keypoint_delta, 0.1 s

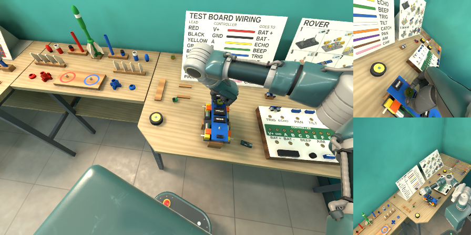R 165 467 360, 0 100 -1, 100 0 3, 10, tips 14 30 124, 15 64 125, 7 45 63, -10 43 56, -22 42 51. Base. Head 28 58. Camera 1348, 0 85 52, 100 0 0

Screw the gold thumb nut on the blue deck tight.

R500499501509499500489499500t502507498i501492497m500500500r500500500l500500500 B500500500
